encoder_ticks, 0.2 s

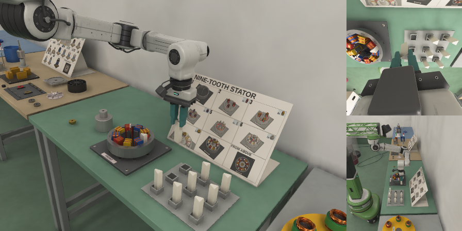R joints -13 76 93 108 -75 -92 -104, 629 -284 189, 0 0 -100, 14 -99 0, 22. Torso joints 566. Base. Camera -2 -755 616, 70 55 -46, 64 -77 5
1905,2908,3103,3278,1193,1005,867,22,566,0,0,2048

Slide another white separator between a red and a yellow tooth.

1781,2902,3109,3370,1196,983,716,0,566,0,0,2048
